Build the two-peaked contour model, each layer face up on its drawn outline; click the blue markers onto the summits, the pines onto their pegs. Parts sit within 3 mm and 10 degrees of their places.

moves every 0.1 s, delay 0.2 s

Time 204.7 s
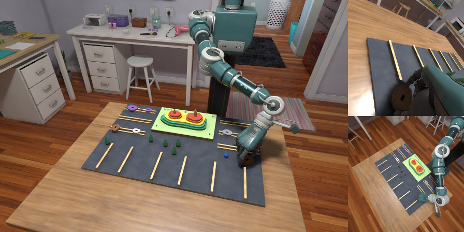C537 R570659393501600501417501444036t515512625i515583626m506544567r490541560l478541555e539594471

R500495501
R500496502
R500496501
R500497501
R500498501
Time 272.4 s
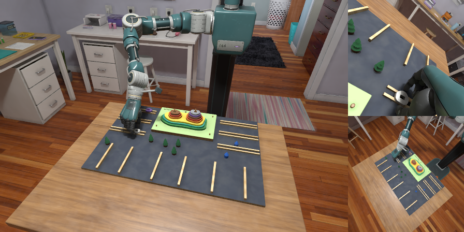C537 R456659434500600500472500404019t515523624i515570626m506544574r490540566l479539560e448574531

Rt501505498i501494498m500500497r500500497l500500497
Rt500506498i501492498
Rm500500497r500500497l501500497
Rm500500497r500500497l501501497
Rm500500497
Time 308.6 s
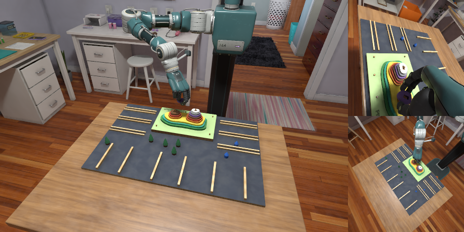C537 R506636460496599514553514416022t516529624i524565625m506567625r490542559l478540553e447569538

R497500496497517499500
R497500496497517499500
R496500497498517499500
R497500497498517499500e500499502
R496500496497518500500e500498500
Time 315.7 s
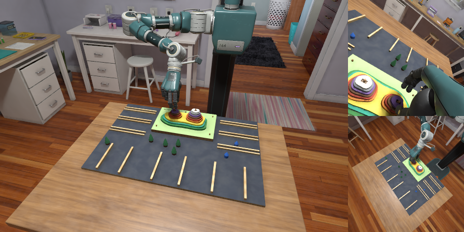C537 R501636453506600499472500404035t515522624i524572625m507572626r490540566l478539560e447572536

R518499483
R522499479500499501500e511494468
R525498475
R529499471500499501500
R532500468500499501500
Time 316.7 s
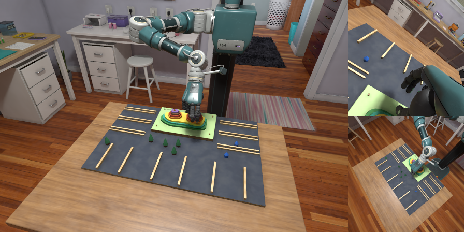C537 R524636428503600500475501403035t515522624i524572625m507572626r490540566l478539560e463570502

R533499466500498501500
R533502467
R533506467499499502500e538504473
R530515471499499502500
R525524476
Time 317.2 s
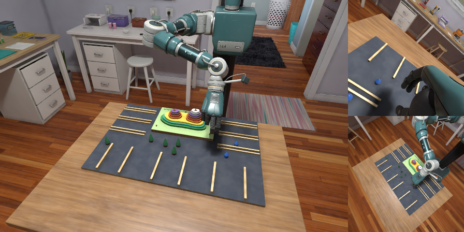C537 R540636411501600501478502402035t515522624i524572625m507572626r490540566l478539560e481570485

R516533484
R509534490
R504532496
R502528500e507514498
R500522501
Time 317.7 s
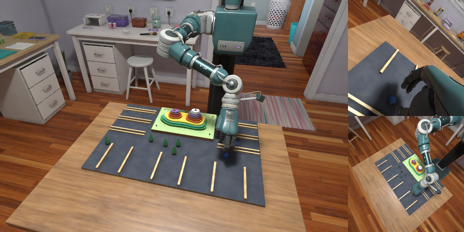C537 R551649399499600501479501402035t515522624i524572625m507572626r490540566l478539560e495578476

R500517501
R501512500500499500500
R501508500
hold
hold
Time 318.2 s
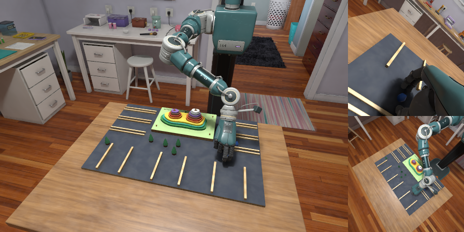C537 R551660399499600501479501402035t515522624i524572625m507572626r490540566l478539560e497584476

R501501502t500503500i500498500m500497500
R501500502t500505500i500496500m500495500
Ri500496500
Rt500505500i500496500m500494500
Rt500505500i500496500m500495500
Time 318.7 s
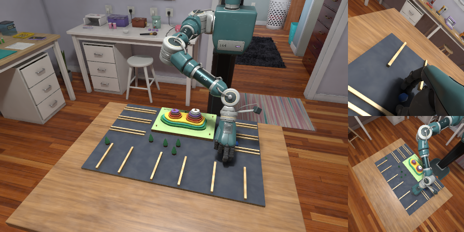C537 R551660399499600501480501402030t515524625i524569625m507569626r490540566l478539560e498584476

Rt501506500i500496500m500494500
Rt501507500i500496500m500494500
Rt501508499i500496500m500494500
Rt501509499i500495500m500494500
Rt500508499i500495500m500494500
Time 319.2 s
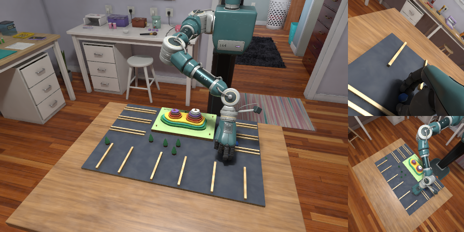C537 R551660399500600501480501402020t515526625i524563625m507560626r490540566l478539560e497584476

Rt500507499i500495500m500494499
Rt500502499i500495500m500499499
Rt500504499i500499500m499498499
Rt500509498i499498499m499496498r500500499l500500499
Rt501513496i499497498m499494497r500500497l501500497
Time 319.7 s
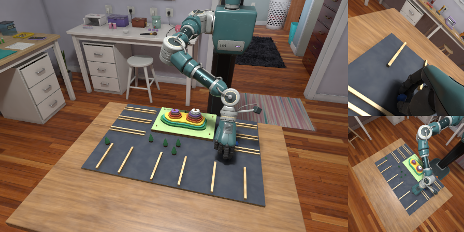C537 R551660399500600501480501402011t515531625i524558626m507555626r490540566l478539560e497584476

R500499501t501515496i499495498m500493497
R500497501r500500497
R500494501t501513497i499494498r500500497l501500498
R501492501l500500498
R501491501t501512496r500500497l500500498
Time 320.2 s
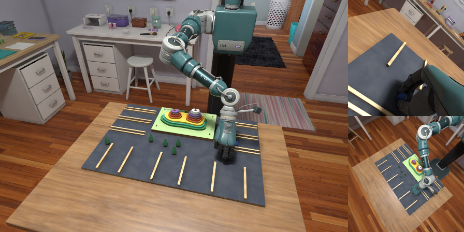C537 R551660399499600501480501402008t515533624i524558625m507555626r490540562l479539557e497584476

R502490501r500500497l500500498
R501493500
Rr500501498l500501498
hold
R501499501
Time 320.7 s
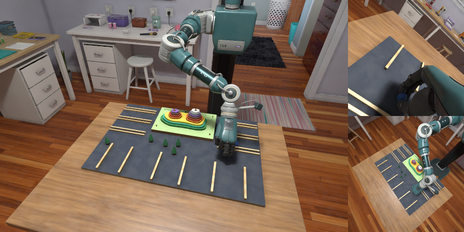C537 R551656399499600501480501402008t515533624i524558625m507555626r490540558l479539554e496582476

Rr499501499l500501499
R501497502
R500495503
R499491505r500501499l500501499
R497487507
R496482509e491489503
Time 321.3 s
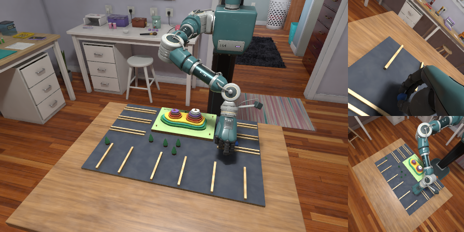C537 R551655399499600501480501402008t515533624i524558625m507555626r490542557l478541552e496582476

R496478510e490485504
R495472512499500501500e487482506
R493468515e484480509
R490468521499500501500
R487469526498500501500
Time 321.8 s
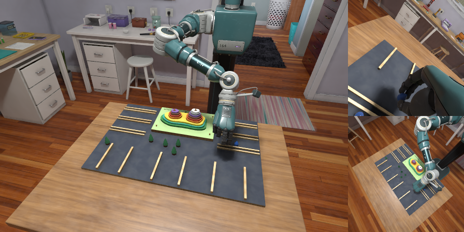C537 R548644404499600500480499402008t515533624i524558625m507555626r490542556l478542551e491575478

R483476532498500501500
R480485536498500501500
R479493539e472493524
R479497539499500501500
R479499539499500501500
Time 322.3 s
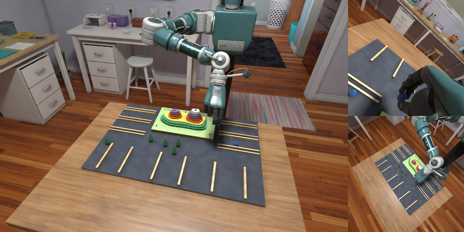C537 R541632417498600496479496402008t515533624i524558625m507555626r490542556l478542551e477568487

R479500539499500501500
R481501537499500501500
R482501534e479500527
R485501529
R487501524
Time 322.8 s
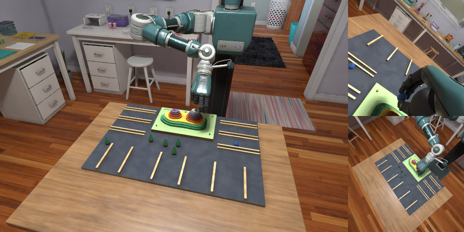C537 R528632439497600493479493402008t515533624i524558625m507555626r490542556l478542551e464567502

R492506518
R495508512
R499508506
R500506502
R501504501
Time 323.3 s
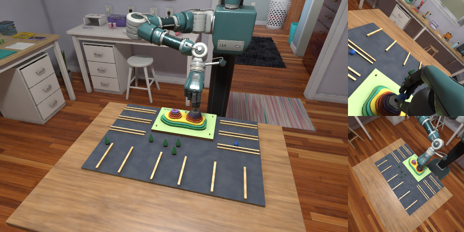C537 R523634448496600493479493402008t515533624i524558625m507555626r490542556l478542551e457568511

hold
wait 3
R501500500t500511497i498493498r500501500
hold
R500500500
R500501500
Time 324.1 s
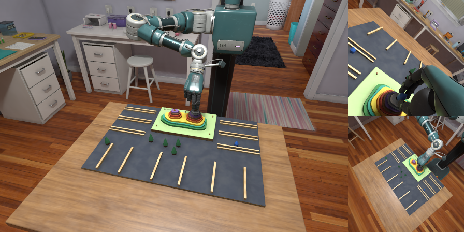C537 R523636448496600494479493402008t515533624i524558625m507555626r490542556l478542551e457569511

hold
R501502500
R501502500
R501503501
R502502501
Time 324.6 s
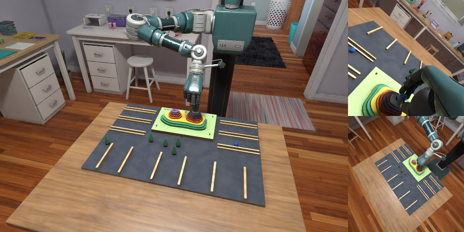C537 R522636448496600494479493402009t515532625i523558626m507554626r490543556l478542551e457570511

R502502501
R501502501
R500502501
R501502501
R501502501
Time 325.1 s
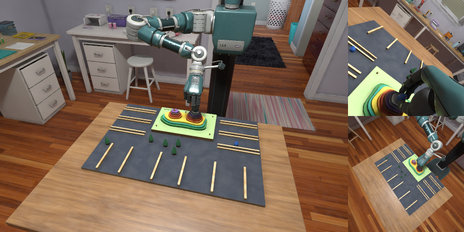C537 R523638448496600494479493402009t515532625i523558626m507554626r490543556l478542551e457571511

Ri499493497m499495498
hold
hold
R501501501
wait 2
R501501501
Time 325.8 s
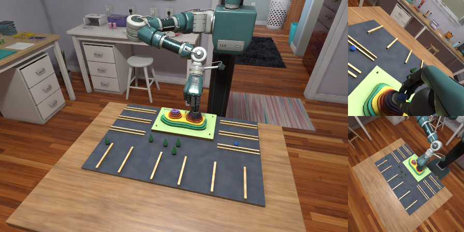C537 R523638448496600494479493402008t515533624i523558625m506554625r490543556l478542551e457571511

hold
hold
R501500501
R501499501
hold
R501499501
hold
hold
R501499501
hold
hold
R501498501
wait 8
R501500501
R501502501
R501503501
R501503501
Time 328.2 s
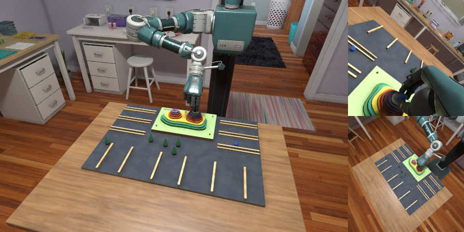C537 R523638448496600494479493402008t515533624i523558625m506554626r490543556l478542551e457571511

R501503501
R501503501
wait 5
R501501501t500506499i499496499m500498500
R501499501t500501500i500500501m500499500e501496500
R501499501t500499500i500501500m500501500
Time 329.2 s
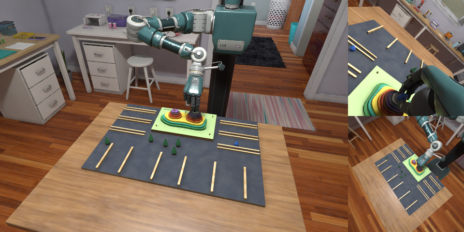C537 R523638448496600493479493402008t515533624i523557625m506554625r490543556l478542551e457571511

Rt500499499i500502499m500502499
Rt500498499i500502499m500502499
Rt500498500i500503500m500503500
R501497501t500492500i500508500m500514500r500498503l501498502
R501494500t500491500i500510500m500515500r500497504l500499503
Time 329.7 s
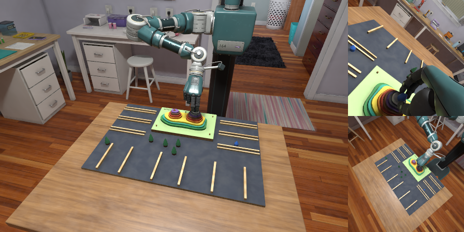C537 R522638448496600494479493402013t515530624i524560625m506556625r490543556l478542551e457570511

R501490500t500494500m500511500r500498506l501498505
R502487501r500500504l500499504
R502485501r500500503
R501486501t501501500r500500502l500500502
R501489500r500500502
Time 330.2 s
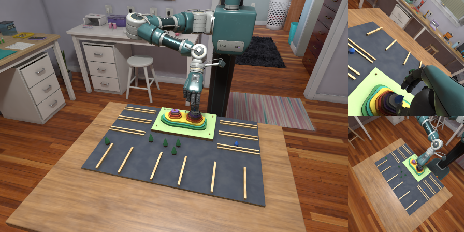C537 R523634448496600494479493402034t514522624i524570625m506571625r490541562l478540556e457569511

R501493500r500500502l500500502
R501496500r500500502
Rl501499502
hold
hold
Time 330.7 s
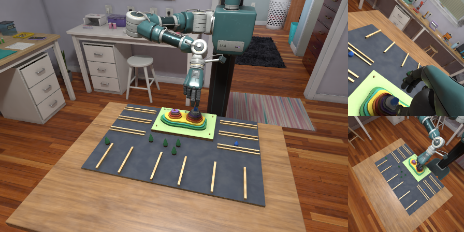C537 R523630448496600494480493402033t515523624i524570625m506571625r490540565l478540559e457567512

R503500500500499500500t500501500i500501501m500499500
R504500499500498500500t500506499i500499500m500497499r500500499l500500499
R507500497500497500500t500502500i500499500m500498500r500500501
R509500495500495500500t500502500i500498500m500499500r499500500
R511500493500492500500t500505499i500497499m500497499r500500499l500501499
R512500492500490500500t500499500i500499500m500500501r500499500l500500501
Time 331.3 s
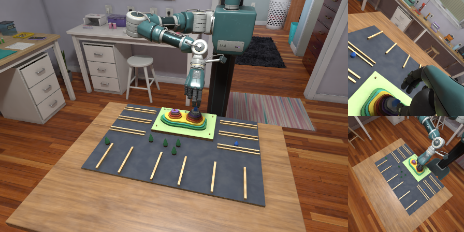C537 R524630447497600494483493402028t515526624i524570625m506569625r490540566l479539559e457567511

R514499491500488500500m500501500r500500501l500500501e504496495
R515499490500487500500r500500501
R515499489501485500500
R516500489501483500500
R516499489500481499500
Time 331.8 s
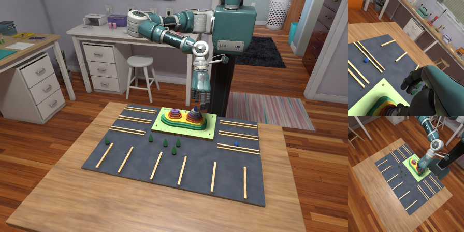C537 R530630442498600494502494400029t515525624i524569625m506569625r490540566l479539560e459565508

R515499490501481500500
R515500490501481500500e505494494
R515500490501481500500
R514500490500481500500
R514499491500481500500
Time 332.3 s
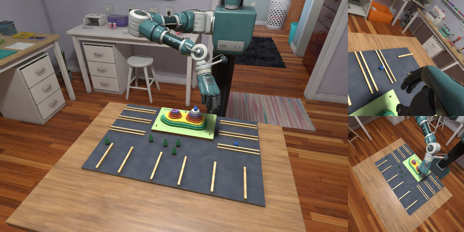C537 R538631436500600496535496406029t515525624i524569625m506569625r490540566l479539560e461564505

R514500491501482500500
R513500490501482500500
R513500490501481500500
R513499491500481500500
R514499491500481500500e510505487
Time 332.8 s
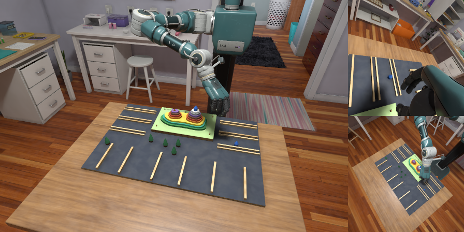C537 R544631431500600497561498421029t515525624i524569625m506569625r490540566l479539560e465562500

R514500492500481501500
R514500491501481501500
R514501491501481501500
R514501490500481500500
R515503490500481500500
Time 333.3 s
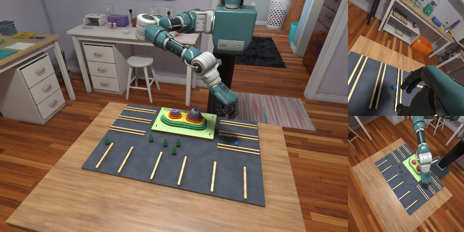C537 R551631425500600499586499448029t515525624i524569625m506569625r490540566l479539560e471566493

R515505490500481501500
R516507490500481501500
R516510490500481501500
R516513490500481501500e529515482
R515518490500482501500e531514482
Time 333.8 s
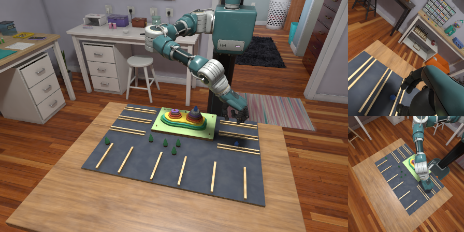C537 R558633420500600500598500480029t515525624i524569625m506569625r490540566l479539560e481574485

R514523490500484501500
R510528493500490501500
R507530495500496500500
R503531498
R502527499
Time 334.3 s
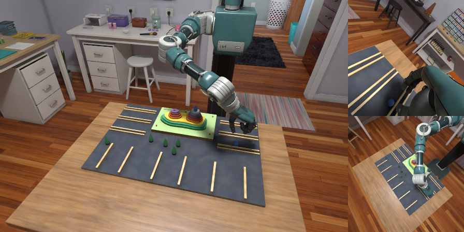C537 R564643415499600500600501505029t515525624i524569625m506569625r490540566l479539560e495583477

R502521501
R502517501e505507500
R501511501
R500506501
R500503502
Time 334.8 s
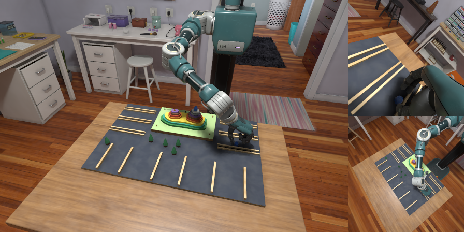C537 R565656414499600500600501505029t515525624i524569625m506569625r490540566l479539560e498590476

hold
R501500501
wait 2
R501501501
R501502501
R501503501
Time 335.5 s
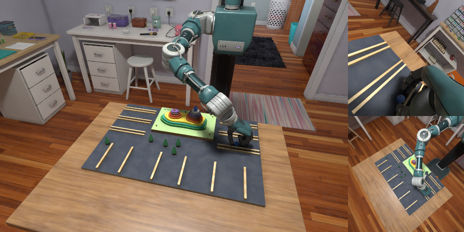C537 R565658414499600500600501505029t515525624i524569625m506569625r490540566l479539560e499591476

R501503501
R501504502
R501503502
R501502501
hold
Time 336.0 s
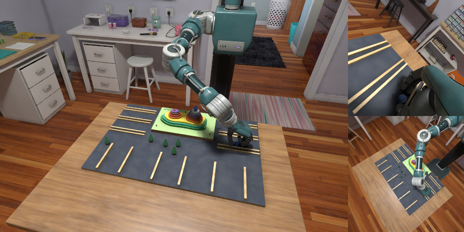C537 R565660414499600500600501505029t515525624i524569625m506569625r490540566l479539560e499592476

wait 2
Rt500504500i500496500m500496500
hold
Rt500504500i500495500m500496500
Rt500504500i500495500m500496500
Ri500495500m500496500
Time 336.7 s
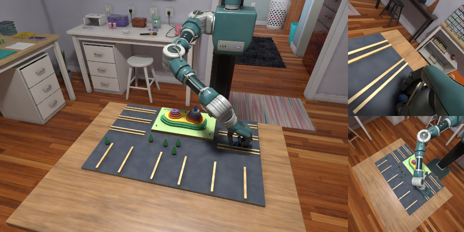C537 R565660414499600500600501505025t515527624i524567625m506567625r490540566l479539560e499592476

Rt500503500i500495500m500496500
Rt500503500i500495500m500496500
Rt500503500i500495500m500496500
Rt499501500i500495500m500495500
Rt500502500i500499500m500499500
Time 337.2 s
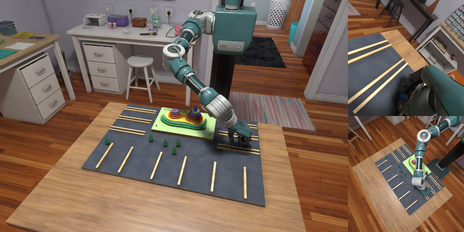C537 R565660414499600500600501505013t516532624i524559625m506561625r490540566l479539560e499592476

Rt500507498i499498499m500499499r500500498l500500499
Rt501512497i499497498m500497498r500500497l501500497
Rt501512496i499495498m500496498r500500497
Rt501511497i499494498m500494498r500500497l501500497
Rm500493497r500500497l501500497
